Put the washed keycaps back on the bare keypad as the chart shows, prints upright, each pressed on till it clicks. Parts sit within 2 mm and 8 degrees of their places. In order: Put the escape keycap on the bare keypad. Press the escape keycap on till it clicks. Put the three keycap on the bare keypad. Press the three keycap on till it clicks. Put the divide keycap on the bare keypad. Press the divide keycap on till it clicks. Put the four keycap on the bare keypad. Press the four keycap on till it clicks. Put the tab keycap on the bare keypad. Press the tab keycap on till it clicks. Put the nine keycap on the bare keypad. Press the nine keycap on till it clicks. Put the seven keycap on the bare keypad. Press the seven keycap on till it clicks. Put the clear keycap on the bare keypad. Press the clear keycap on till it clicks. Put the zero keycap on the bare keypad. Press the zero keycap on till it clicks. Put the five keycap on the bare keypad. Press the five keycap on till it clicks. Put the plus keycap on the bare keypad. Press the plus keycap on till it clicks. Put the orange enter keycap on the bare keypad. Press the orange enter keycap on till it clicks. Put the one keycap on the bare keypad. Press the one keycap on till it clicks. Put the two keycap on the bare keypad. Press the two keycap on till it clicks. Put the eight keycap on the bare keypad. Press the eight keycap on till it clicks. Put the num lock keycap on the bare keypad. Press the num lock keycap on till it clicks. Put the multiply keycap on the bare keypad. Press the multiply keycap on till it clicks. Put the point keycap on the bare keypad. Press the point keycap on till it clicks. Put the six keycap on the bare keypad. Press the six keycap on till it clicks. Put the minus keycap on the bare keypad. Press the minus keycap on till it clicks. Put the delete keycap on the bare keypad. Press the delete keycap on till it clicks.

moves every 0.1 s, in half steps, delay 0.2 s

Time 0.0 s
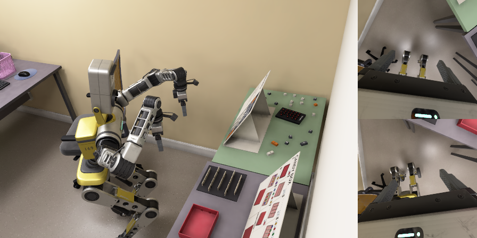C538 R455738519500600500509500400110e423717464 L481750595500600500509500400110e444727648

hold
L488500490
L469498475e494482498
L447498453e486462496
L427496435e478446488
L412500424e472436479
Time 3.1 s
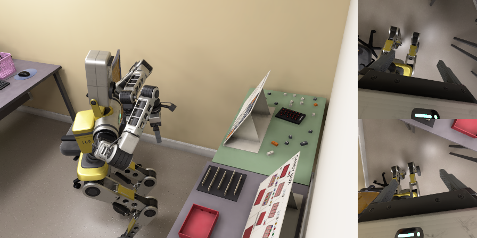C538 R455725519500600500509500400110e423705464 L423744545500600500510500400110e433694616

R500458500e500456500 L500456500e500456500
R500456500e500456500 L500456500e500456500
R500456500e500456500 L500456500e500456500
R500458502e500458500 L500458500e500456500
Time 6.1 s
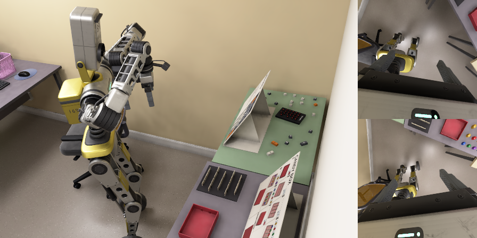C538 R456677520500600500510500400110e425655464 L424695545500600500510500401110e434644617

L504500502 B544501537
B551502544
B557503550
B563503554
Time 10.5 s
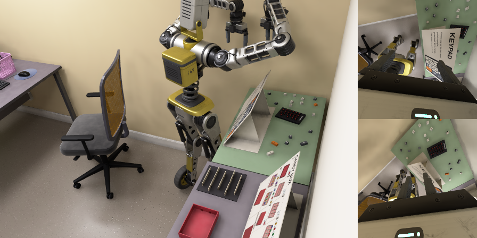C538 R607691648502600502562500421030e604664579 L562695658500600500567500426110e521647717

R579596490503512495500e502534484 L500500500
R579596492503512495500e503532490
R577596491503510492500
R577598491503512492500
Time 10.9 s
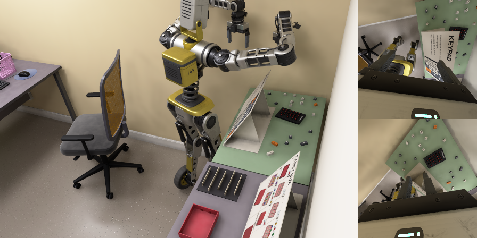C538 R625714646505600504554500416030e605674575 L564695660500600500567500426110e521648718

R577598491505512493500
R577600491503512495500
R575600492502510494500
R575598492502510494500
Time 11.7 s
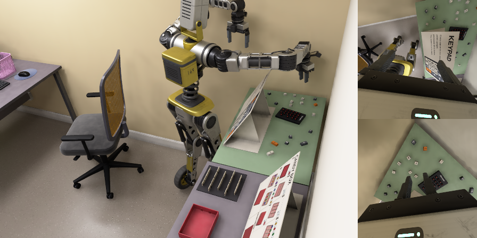C538 R657757641513599505539500408030e610685581 L564695660500600500567500426110e521648718

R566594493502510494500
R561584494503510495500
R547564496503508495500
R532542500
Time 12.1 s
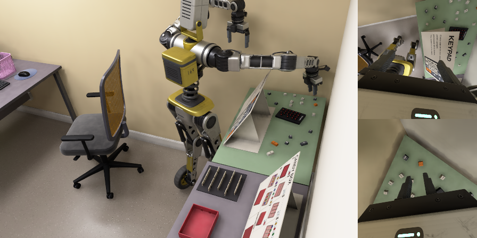C538 R672778639517598505532499405030e614694592 L564695660500600500567500426110e521648718

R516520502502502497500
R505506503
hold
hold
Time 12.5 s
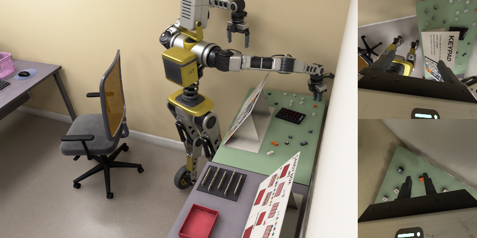C538 R679788638519598506529500404030e614702600 L564695660500600500567500426110e521648718

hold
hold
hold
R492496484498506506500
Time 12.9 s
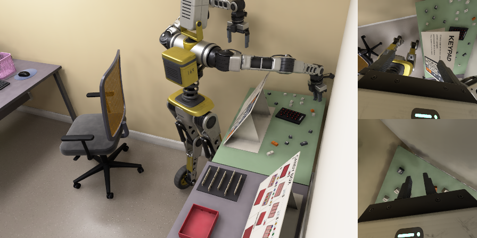C538 R679788638520598506528500404030e614702600 L564695660500600500567500426110e521648718

R482494467495514514500
R464496447495522521500
R450502440495526524500
R455506446497524522500
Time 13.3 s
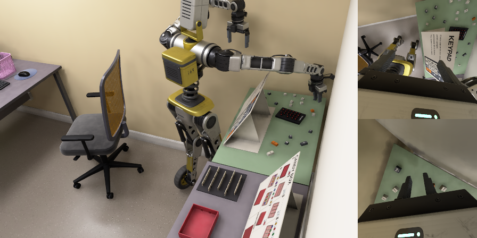C538 R677787635516599504524500403030e614701599 L564695660500600500567500426110e521648718

R469506464498516516500
R486504482499508509500
hold
hold
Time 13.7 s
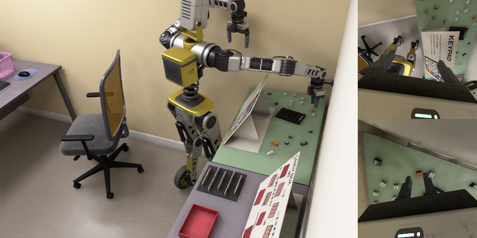C538 R669788624501600500508500400030e613700592 L564695660500600500567500426110e521648718

R499520502
R499536502
R499538502
R502526501
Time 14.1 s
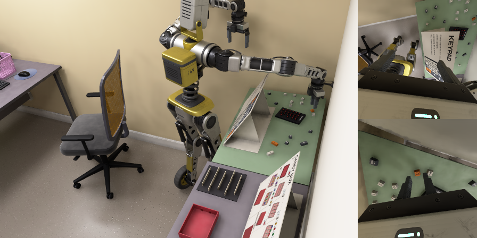C538 R668789624500600500507500400030e613701592 L564695660500600500567500426110e521648718

R500516500
R500508500
hold
hold
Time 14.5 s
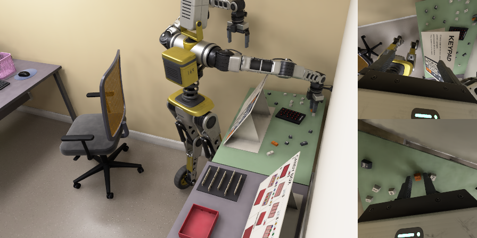C538 R668796624500600500507500400030e613705595 L564695660500600500567500426110e521648718

R500500500500500500482
hold
hold
hold
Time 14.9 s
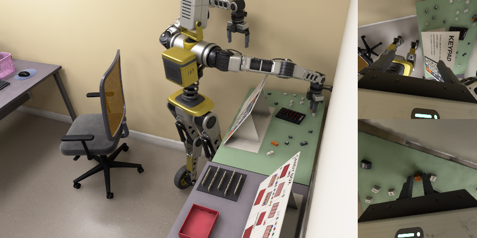C538 R668796624500600500507500400015e613705596 L564695660500600500567500426110e521648718

R500496500
R500470500e501472488
R500446500
R498456499
hold
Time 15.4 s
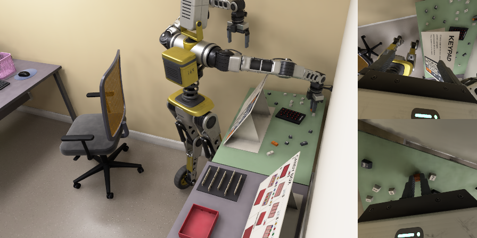C538 R668794624500600500507500400015e613703595 L564696660500600500567500426110e521648718

hold
hold
R498498499500518500500
R492496497500540500500
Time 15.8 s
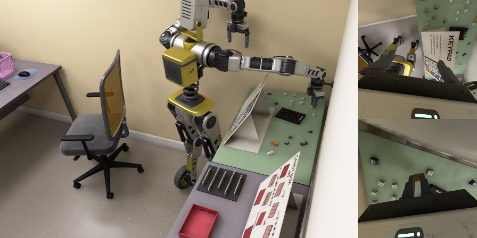C538 R668788624500600500507500400015e613699592 L564695660500600500567500426110e521648718

R487496494500564500500
R485496494501580498500
R483494493501592498500
R480494493502598501500
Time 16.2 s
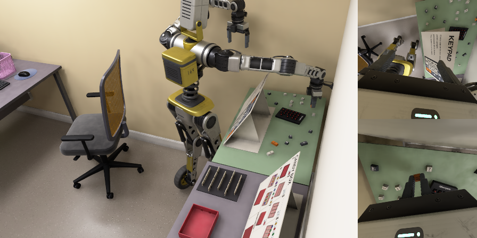C538 R666788623500600500480500402015e613698590 L564695660500600500567500426110e521648718

R481494492502600501500
R479496492500600500500e497484483
R479496492500600500500
R480496493500602500500
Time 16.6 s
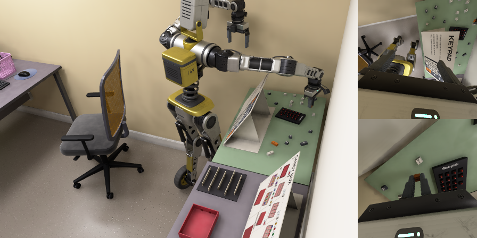C538 R663787622500600501422500438015e611696585 L564695660500600500567500426110e521648718

R481498492499602502500
R481498492500600500500
R481498492500600500500
R481500492500600500500
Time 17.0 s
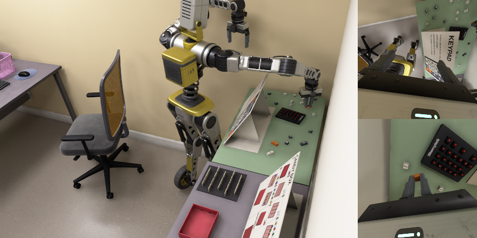C538 R659786620500600500400500498015e610693582 L564695660500600500567500426110e521648718

R480502493500602500500
R480502493500602500500
R481502492500600500500
R481502492500600500500
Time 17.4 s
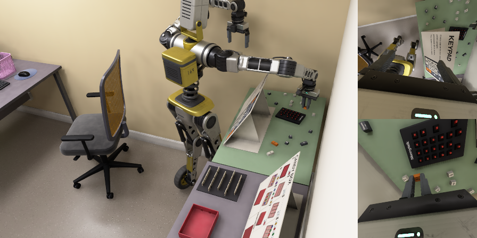C538 R655786618500600500424500565015e609693577 L564695660500600500567500426110e521648718

R480502493500602500500e488508479
R480502493500600500500e490508480
R481504492499594502500e492502487
R485504494500586500500
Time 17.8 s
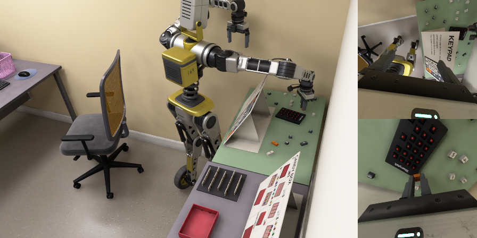C538 R651786617500600500488500599015e607693573 L564695660500600500567500426110e521648718

R487504494500566500500
R491502496500544500500
R496500499500522500500
R499500502500508500500
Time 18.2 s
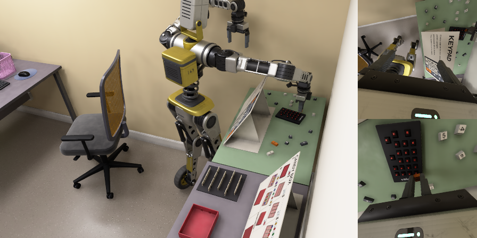C538 R647787615500600500555500583015e605694571 L564695660500600500567500426110e521648718

hold
R500500500
hold
R500506500
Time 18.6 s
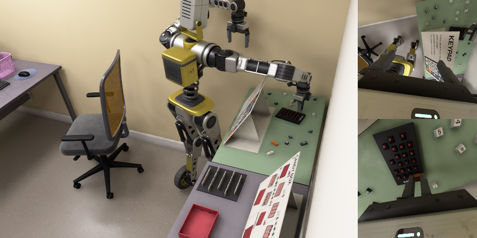C538 R646787615500600500564500577015e605694570 L564695660500600500567500426110e521648718

R498514499
R498520499
R500520500
R500514500
R500508500500500500515
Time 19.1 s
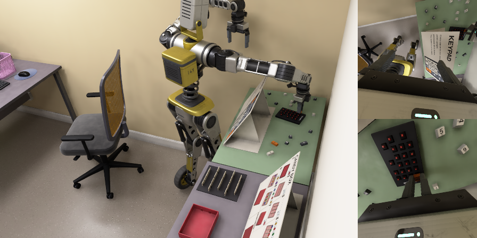C538 R646789615500600500564500577015e605694571 L564695660500600500567500426110e521648718

R500502500500500500504
hold
hold
R500498500
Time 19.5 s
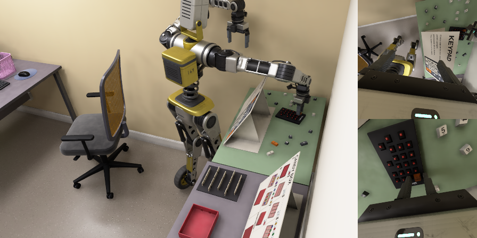C538 R646792615500600500564500577030e606695572 L564695660500600500567500426110e521648718

R500488500
R500480500
R500484500
hold
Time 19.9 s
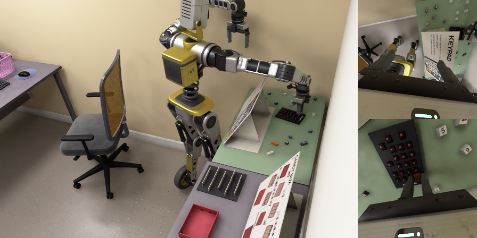C538 R646791615500600500563500577019e606695572 L564695660500600500567500426110e521648718

hold
hold
R500500500500500500481
hold
hold
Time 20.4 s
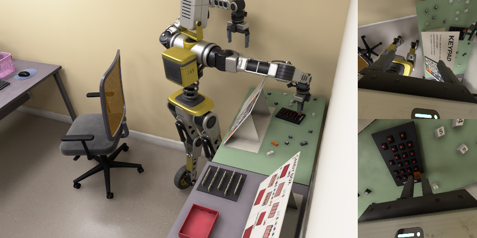C538 R646789615500600500564500577019e605694571 L564695660500600500567500426110e521648718

hold
R501508498
R501524498
R501528498
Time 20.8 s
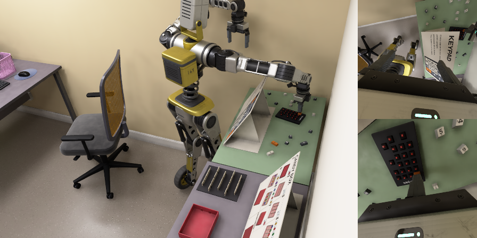C538 R646789615500600500564500577000e605694571 L564695660500600500567500426110e521648718

hold
hold
hold
hold
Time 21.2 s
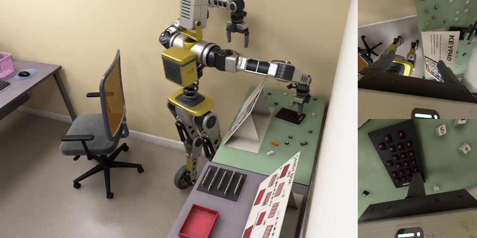C538 R646791615500600500564500577000e606695572 L564695660500600500567500426110e521647718

R504490505498494499530
R507468515496484495500
R513462536494464488500
R518474554492444484500e516488529
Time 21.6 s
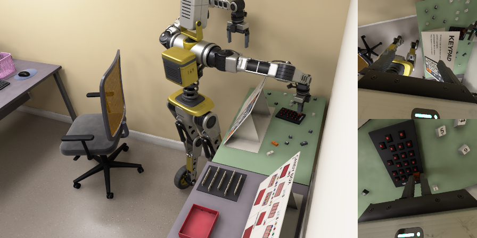C538 R646790615500600499562500578016e606695572 L564696660500600500567500426110e521648718

R521486571492432480500e523488543
R521490577492428477500e519496543
R515492579496426475500e516496536
R511496581500426476500e513500534
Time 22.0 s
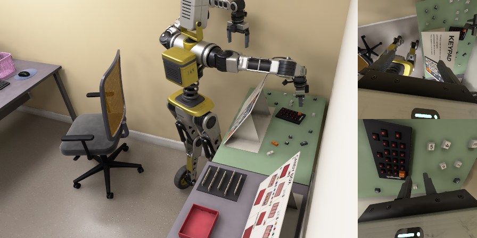C538 R650785626512599497530499595030e608693577 L564695660500600500567500426110e521648718

R510500583505426476500
R510504583507428476500
R508506582512428476500
R506508578512428479500
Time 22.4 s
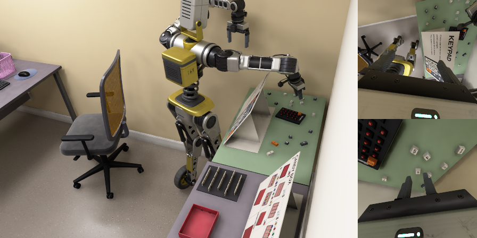C538 R653784645531595510470500595030e611693584 L564695660500600500567500426110e521648718

R507510573516432482500
R507512566516438484500
R504508550513454489500
R504506532509468494500
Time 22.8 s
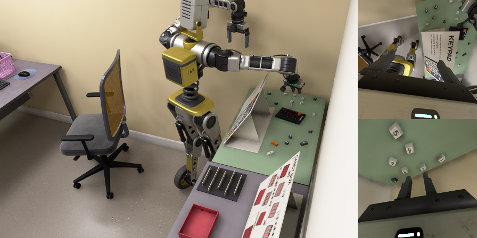C538 R654786662533587536426500568030e612695588 L564695660500600500567500426110e521648718

R503502517505484496500
hold
hold
hold
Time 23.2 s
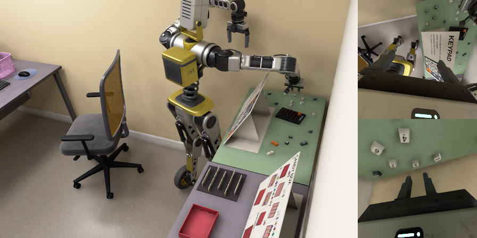C538 R655787668528584547414500552030e613697592 L564695660500600500567500426110e521648718

R498520499
R497538498
R497540498
R501528498
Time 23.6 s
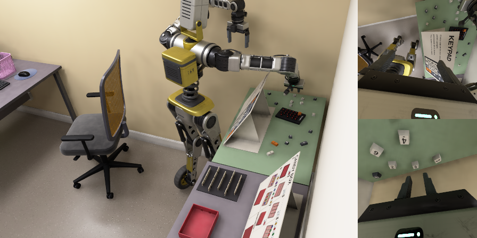C538 R655789668528584547415500552030e613697592 L564695660500600500567500426110e521648718

R500516500
R500508500
hold
hold
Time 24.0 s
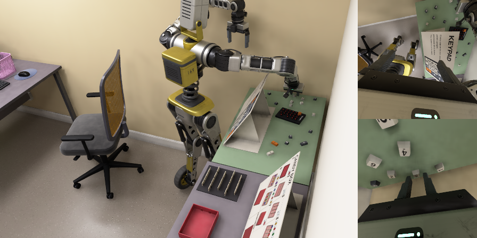C538 R655795668528584547415500552030e613701594 L564695660500600500567500426110e521648718

R500500500500500500482
hold
hold
hold
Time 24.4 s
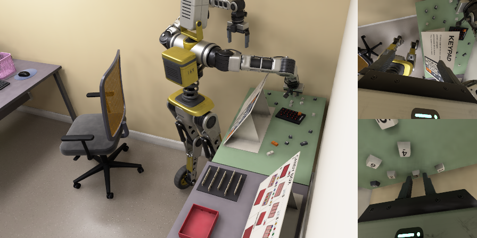C538 R655795668528584547415500552028e613701595 L564695660500600500567500426110e521648718

R500496500
R500470500
R500444500
R500454500
hold
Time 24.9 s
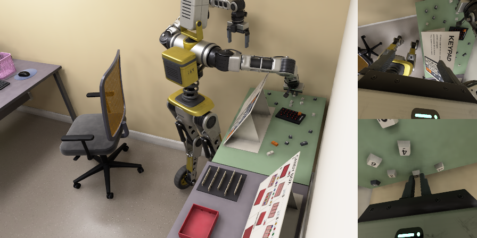C538 R655793668529584547415500552015e613700593 L564695660500600500567500426110e521648718

hold
hold
R490498486500486500500
R479494471500474500500
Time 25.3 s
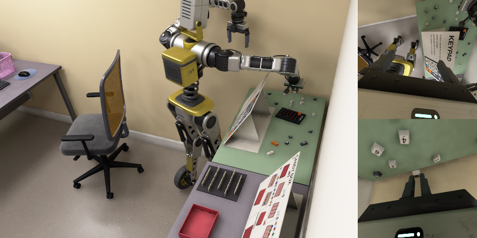C538 R655787668528584547415500552015e613697591 L564695660500600500567500426110e521648718

R473492459500464500500e482506446
R468490452499456502500e475518435
R463490444499450502500e468522431
R456490437502442501500e470516439
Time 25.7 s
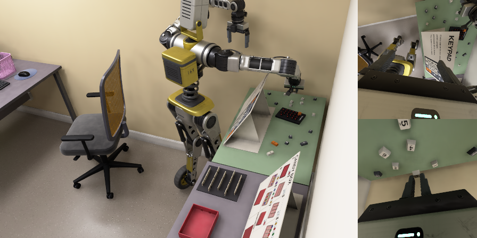C538 R651786662521584550407500538015e611697584 L564695660500600500567500426110e521648718

R451492428502434501500e471506448
R449492424503430500500
R447498423500428500500
R448504421500428500500
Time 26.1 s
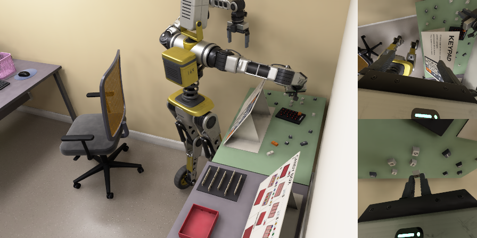C538 R642784649499584554400500498015e605700571 L564695660500600500567500426110e521648718

R451508421500430500500
R454510423500434500500
R459510434500442500500
R469508451499456502500
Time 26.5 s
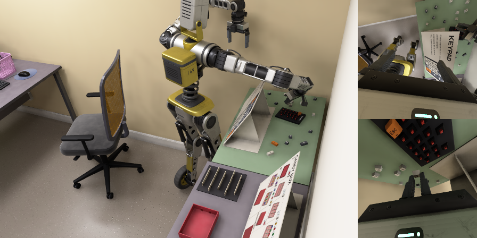C538 R632784632472584547414500449015e601700565 L564695660500600500567500426110e521648718

R480506466497472500500
R492504484498486499500
R496502495
hold
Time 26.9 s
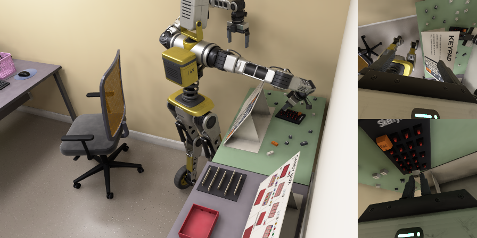C538 R625785621458584535435500424015e600699564 L564695660500600500567500426110e521648718

hold
R502508501
R500516500500502500500
R499520502
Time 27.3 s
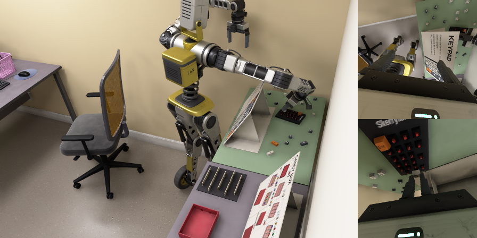C538 R624786620458584534437500423015e600699564 L564695660500600500567500426110e521648718

R500520500
R500514500
R500508500500500500514
R500502500500500500504
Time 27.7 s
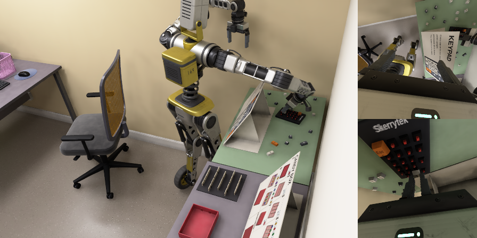C538 R624789621458584535436500423015e601701566 L564695660500600500567500426110e521648718

hold
hold
R502498501
R502488501
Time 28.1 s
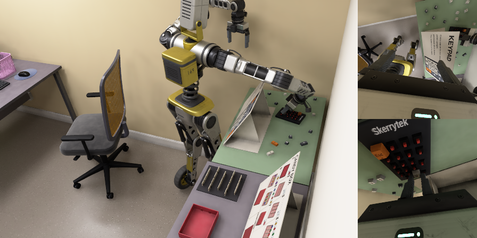C538 R624790621458584535436500423019e601701566 L564695660500600500567500426110e521648718

R500480500
R498484499
hold
hold
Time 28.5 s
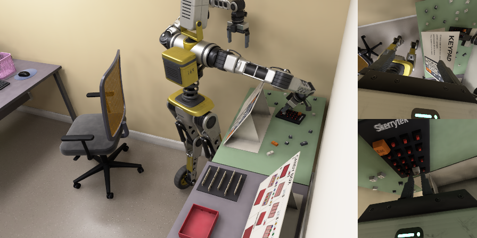C538 R624787621458584535436500423019e601700565 L564695660500600500567500426110e521648718

R500500500
R500500500500500500481
hold
hold
hold
